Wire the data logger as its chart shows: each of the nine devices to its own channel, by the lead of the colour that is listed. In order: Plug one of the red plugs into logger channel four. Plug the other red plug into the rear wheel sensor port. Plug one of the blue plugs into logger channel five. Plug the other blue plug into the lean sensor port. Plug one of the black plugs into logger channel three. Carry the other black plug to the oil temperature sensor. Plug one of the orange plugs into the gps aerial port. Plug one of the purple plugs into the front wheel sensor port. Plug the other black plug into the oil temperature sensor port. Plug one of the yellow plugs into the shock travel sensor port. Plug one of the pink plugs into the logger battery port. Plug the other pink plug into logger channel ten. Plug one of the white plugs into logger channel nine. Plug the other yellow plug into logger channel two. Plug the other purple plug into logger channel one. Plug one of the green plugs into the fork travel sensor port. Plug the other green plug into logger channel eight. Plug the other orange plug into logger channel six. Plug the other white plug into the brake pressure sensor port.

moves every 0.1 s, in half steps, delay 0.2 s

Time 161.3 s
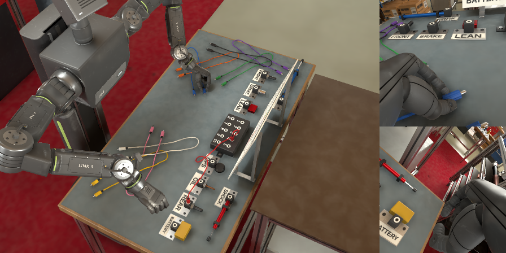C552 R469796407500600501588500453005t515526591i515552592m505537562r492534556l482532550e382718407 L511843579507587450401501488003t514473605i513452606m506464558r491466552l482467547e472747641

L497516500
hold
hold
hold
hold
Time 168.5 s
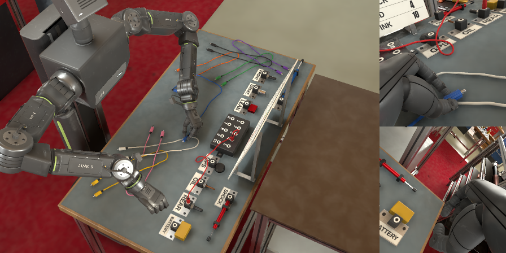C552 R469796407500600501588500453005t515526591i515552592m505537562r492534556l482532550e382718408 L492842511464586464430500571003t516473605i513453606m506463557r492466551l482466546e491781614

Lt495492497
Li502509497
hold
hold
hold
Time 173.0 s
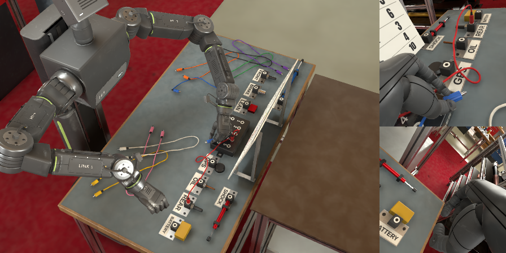C552 R469796407500600501588500453005t515526591i515552592m505537562r492534556l482532550e381718408 L517832499454588486470500596003t512473605i513453606m506463557r492465551l482466546e506772594

hold
hold
hold
hold
hold
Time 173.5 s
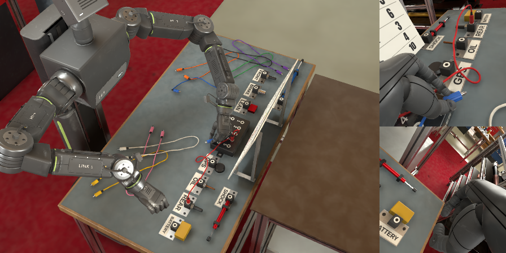C552 R469796407500600501588500453005t515526591i515552592m505537562r492534556l482532550e381718408 L517832499454588486470500596003t512473605i513453606m506463557r492465551l482466546e506772594

hold
hold
hold
hold
hold
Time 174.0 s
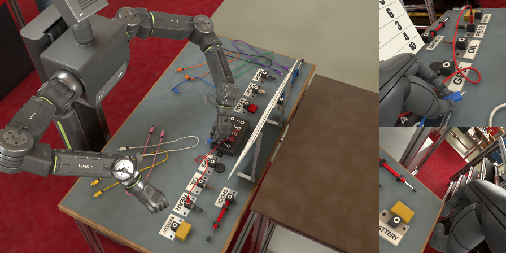C552 R469796407500600501588500453005t515526591i515552592m505537562r492534556l482532550e381718408 L517832499454588486470500596002t512473605i513453606m506463557r492465551l482466546e506772594

hold
hold
hold
hold
hold
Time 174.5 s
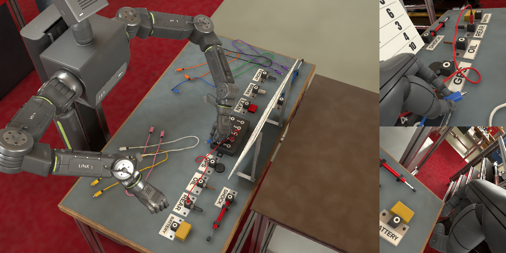C552 R469796407500600501588500453005t515526591i515552592m505537562r492534556l482532550e381718408 L517832499454588486470500596002t512473605i513453606m506463557r492465551l482466546e506772594

hold
hold
hold
hold
hold
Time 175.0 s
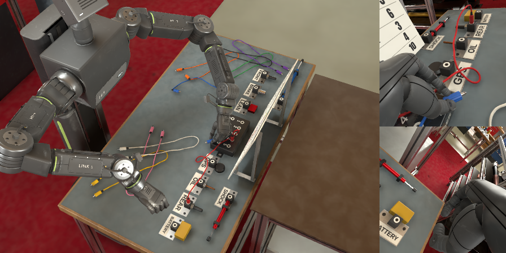C552 R469796407500600501588500453005t515526591i515552592m505537562r492534556l482532550e381718408 L517832499454588486470500596002t512473605i514453606m506463557r492465551l482466546e506772594

hold
hold
hold
Lt501495498i500503499
hold
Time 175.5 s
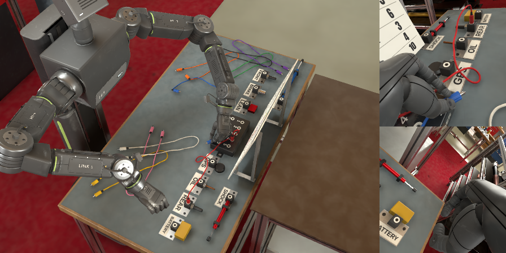C552 R469796407500600501588500453005t515526591i515552592m505537562r492534556l482532550e381718408 L517832499454588486470500596000t512471605i514456605m506463557r492465551l482466546e506772594

hold
Li501503499
hold
hold
L499504496
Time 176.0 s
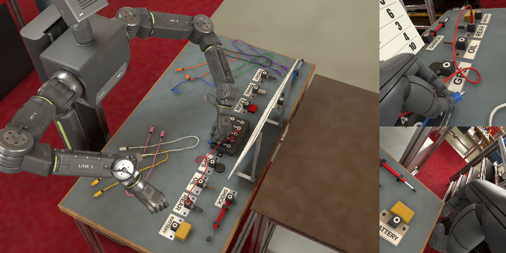C552 R469796407500600501588500453005t515526591i515552592m505537562r492534556l482532550e381718408 L517832499454588486470500596000t514468603i514457605m506463557r492465551l482466546e506771594

L497504492
L497506492
L497508494i500502500
L497512497
L497514497
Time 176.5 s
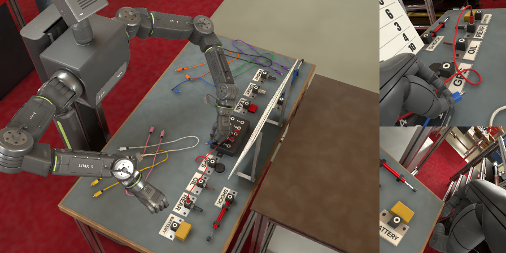C552 R469796407500600501588500453005t515526591i515552592m505537562r492534556l482532550e381718408 L517832498454588486471500596000t514469604i515457604m506463557r492465551l482466546e506772592

L497516500t499495499r500500499
L497518500i500501499m500500499l500500499
hold
Li500502499
hold
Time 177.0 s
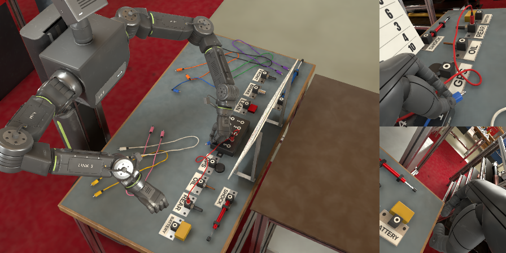C552 R468796407500600501588500453005t515526591i515552592m505537562r492534556l482532550e382718408 L517833497454588485470500596000t515470604i515459604m506463556r492465550l482466545e506772592

hold
Lt499497500i500501500
Lt500499500i500499500
Lt500501500
Li500498500
L494516500
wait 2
L494512500t498503500i499495501
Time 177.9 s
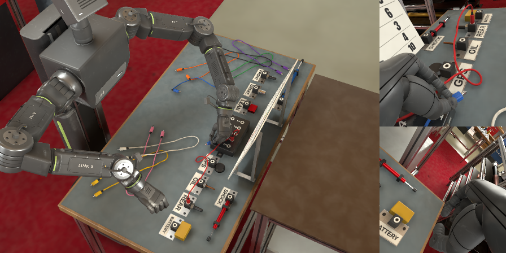C552 R469796407500600501588500453005t515526591i515552592m505537562r492534556l482532550e382718408 L518833497454588485470500596000t516472604i515459603m506463556r492465550l482466545e506772592

L494508500i499494501
L494504500t498503500i499494501
L496500501t498503501i499495501
Li500499500
Li500502500
L499504501t498499500
L499508501
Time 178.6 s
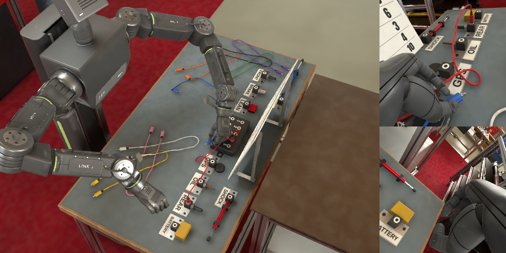C552 R469796407500600501588500453005t515526591i515552592m505537562r492534556l482532550e381718408 L517833497454588486471500596006t516476604i514453604m506463556r492465550l482466545e506772592

L499510501t499498500i500500499
L500510503
L500512503t499497499
L500512503i500501500
Lt499497499
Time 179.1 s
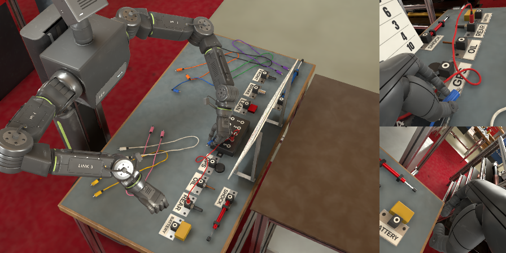C552 R469796407500600501588500453005t515526591i515552592m505537562r492534556l482532550e381718408 L517834497454588485470500596006t515476605i514453604m506463556r492465550l482466545e506773592

Lt496498499i499497501m499501506r500501505l500501505
Lt497494499i500502499m499501505r500501504l500501504
Lm500500502r500500501l500500501
Li501505498m500500498r500500498
Lt500497499i501503499
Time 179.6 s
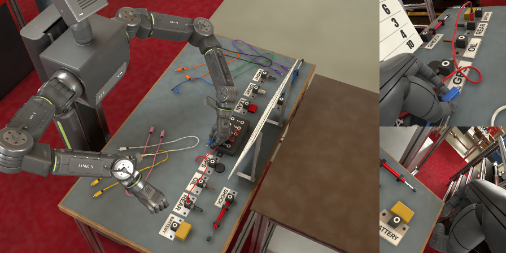C552 R469796407500600501588500453005t515526591i515552592m505537562r492534556l482532550e381718408 L517835497454588486470500596005t514474604i513451605m505464561r492466554l482467549e506773592

Lm500500498r500500498l500500498
Li500502500
hold
Lt500497500
hold
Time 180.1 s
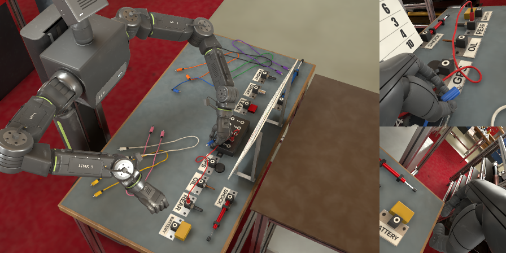C552 R469796407500600501588500453005t515526591i515552592m505537562r492534556l482532550e381718408 L517835497454588486470500596005t514474604i514451605m505463558r492466551l482466546e506773592

hold
hold
Lt500496499i500504499
hold
hold
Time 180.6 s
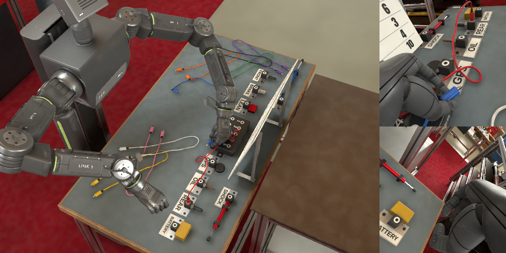C552 R469796407500600501588500453005t515526591i515552592m505537562r492534556l482532550e381718408 L517835497454588486470500596005t514474604i513451605m505463558r492466551l482466546e506773592

hold
hold
hold
hold
hold
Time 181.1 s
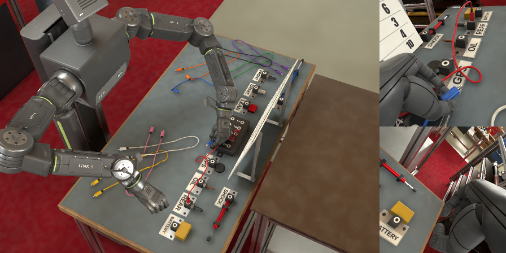C552 R469796407500600501588500453005t515526591i515552592m505537562r492534556l482532550e381718408 L517835497454588486470500596004t514474604i513451605m505463557r492466551l482466546e506773592

hold
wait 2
L499504501500492500500e504488501
L497504503500484500500
L499504504500474500500
L500502506500470500500
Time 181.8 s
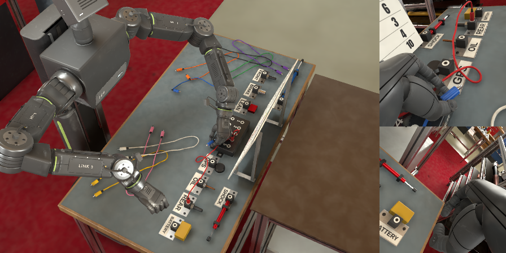C552 R469796407500600501588500453005t515526591i515552592m505537562r492534556l482532550e381718408 L517835497454588485468500595004t514474604i513451605m505463557r492466551l482466546e506772592

L499502504500470500500
L497500503500476500500
hold
L500500503
hold
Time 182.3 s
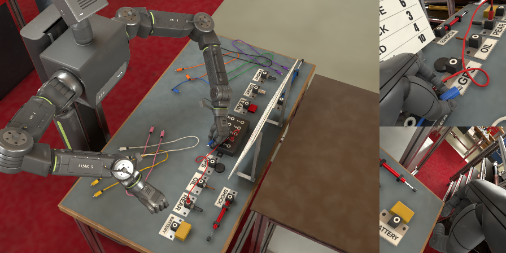C552 R469796407500600501588500453005t515526591i515552592m505537562r492534556l482532550e381718408 L517835497458588476450500587003t514473604i513452605m505463557r492466551l482466546e507769595

hold
hold
L499498501
L499494501
L500490503
L500490503
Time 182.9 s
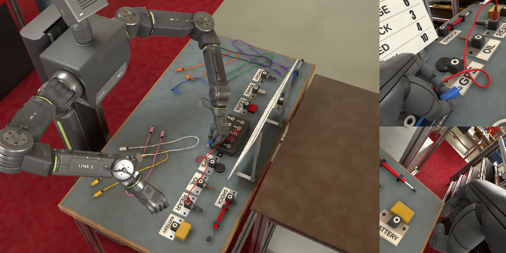C552 R469796407500600501588500453005t515526591i515552592m505537562r492534556l482532550e381718408 L517835497459588476449500586003t514473604i513452605m505463557r492466551l482466546e507768595

L499492501
hold
hold
hold
L499494501
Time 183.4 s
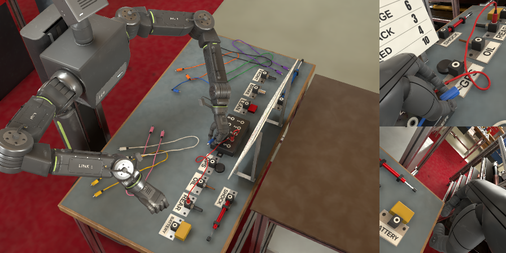C552 R469796407500600501588500453005t515526591i515552592m505537562r492534556l482532550e381718408 L517833498459588476449500586003t514473604i513452605m505463557r492466551l482466546e507768596

L499484501500502500500
L501470499500508500500
L506460497500518500500
L510458496500530500500
L513462496500540500500
L514468494500544494500
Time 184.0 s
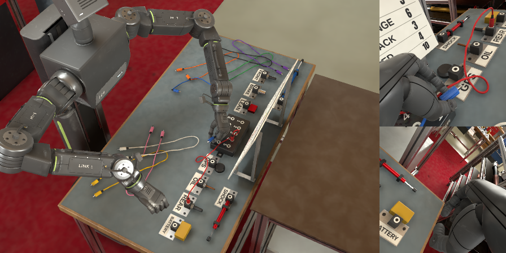C552 R469796407500600501588500453005t515526591i515552592m505537562r492534556l482532550e381718408 L518828497457588479455499589003t514473604i513452605m505463557r492466550l482466546e507766595

L514474494503542489500
L513480493506538480500e514482466
L511486494509534472500
L508490494509528466500
L506492494509526463500
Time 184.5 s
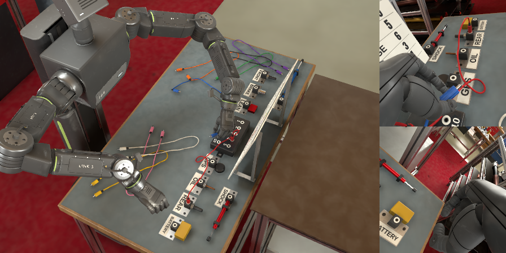C552 R469797407500600501588500453005t515526591i515552592m505537562r492534556l482532550e381718408 L521822496460591494483499599003t514473604i513452605m505463557r492466550l482466546e510765589

L504496496509522460500
L504496496507520459500
L503498497506520458500
L503500497504518456500
L501502499504516456500
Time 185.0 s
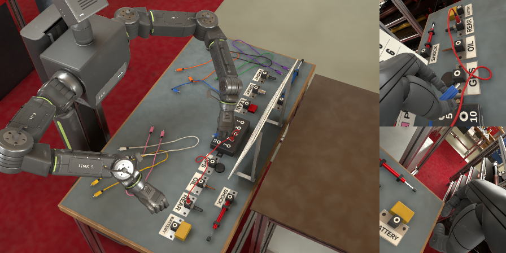C552 R469796407500600501588500453005t515526591i515552592m505537562r492534556l482532550e381718408 L524820495487599505501495600003t514473604i513452605m505463557r492466550l482466546e511760586

L501502499503514458500t499497500i500501500
L501502499501514456500
L501504499501512456500i500501500
L501504499503510455500t499497499i500503499
L501506499503510455500t500497499
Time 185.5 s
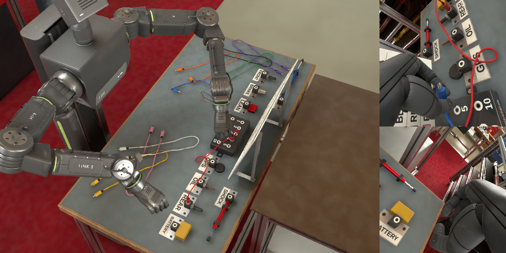C552 R469797407500600501588500453005t515526591i515552592m505537562r492534556l482532550e381718408 L526820494521598507510491599000t514471604i514453605m505463557r492466550l482466546e512757586

L501508499501508453500
L503508497500506455500
L504508499500506455500e499516493
L504510499500506455500
L504512499500506452500t499499500
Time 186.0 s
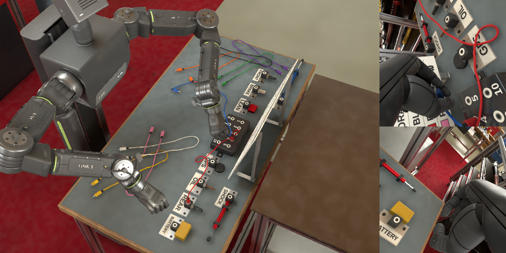C552 R469797407500600501588500453005t515526591i515552592m505537562r492534556l482532550e381718408 L527821494550586506513486598000t514469604i514456604m505463557r492466550l482466546e511760586

L506514497500506452500
L508518497500506452500
L510520499500504455500t499498499i500501500
L510524499501504459500m500500499
L510524499501504465500t499497499i500502499
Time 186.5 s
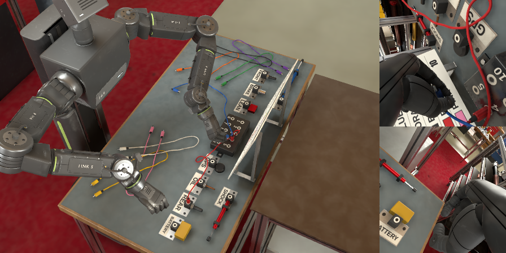C552 R469796407500600501588500453005t515526591i515552592m505537562r492534556l482532550e381719408 L529823493577564504511481598000t514468604i514456604m505463557r492466550l482466546e510766584

L508526500500504475500t500497499m500500499r500499499
L507524501500502483500t500498500i500501500
L504516501
L503510503
hold
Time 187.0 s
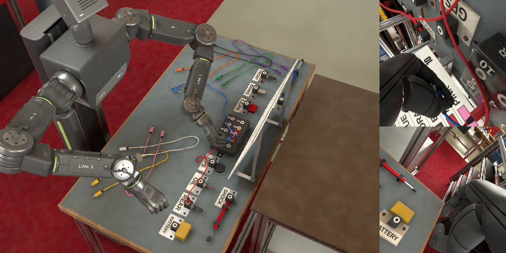C552 R469797407500600501588500453005t515526591i515552592m505537562r492534556l482532550e381719408 L532827492590543502508478597000t514467603i514456604m505463556r492465550l482466546e508774581

Li500502500r500501501
Li500502499
Lt499498499i500503499
hold
hold
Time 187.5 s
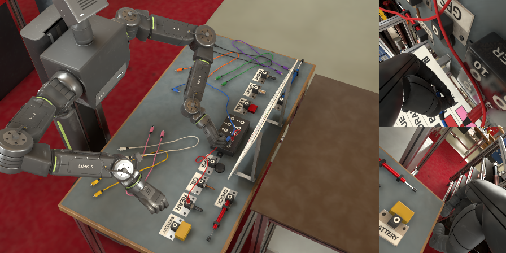C552 R469797407500600501588500453005t515526591i515552592m505537562r492534556l482532550e381719408 L532828492590543502508478597000t514467604i514456604m505463556r492466550l482466546e508774581

hold
L494500506t500494498i501505498r500499499e503490500
L487502510t500493498i501506498m500499498r500499498l500499499
L477502517m500500498l501499498
L467502524m500500498r500500498
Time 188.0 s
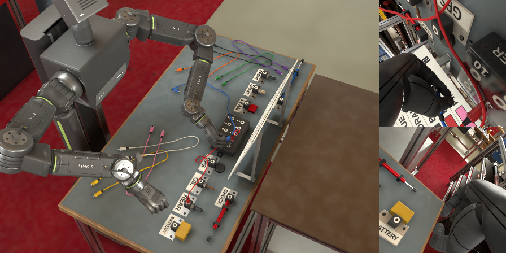C552 R469796407500600501588500453005t515526591i515552592m505537562r492534556l482532550e381718408 L532828493590543502508478597000t513466603i514457604m505463556r492465550l482466545e508773581

L458504531t500498499i500502499m500500499r500499499l500500499
L452508540t500497499
L449512545m500500501r500500501l500500501
L450514549t501496499i501504499
L452516551499498501500t501494498i501506498m499500500r499500500l501500500e489506531
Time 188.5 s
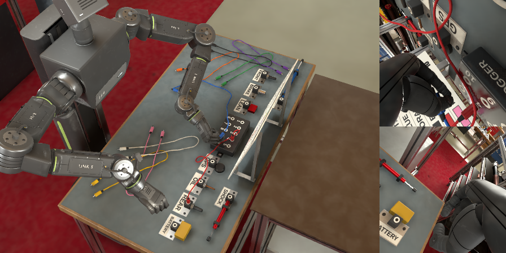C552 R469797407500600501588500453005t515526591i515552592m505537562r492534556l482532550e381718408 L524829498590543502509478597000t513466603i514457604m505463554r492464548l482466544e506775587

L455516548499496504500t500499501i500501501m500501508r500502507l500502506
L460518542497494517500i500501501
L469516537496492530500t499498501l500501505
L477514531496492538500t500499500i500503499
L484510524496492541500t500492498i501509497m500499499r500500499l500499499
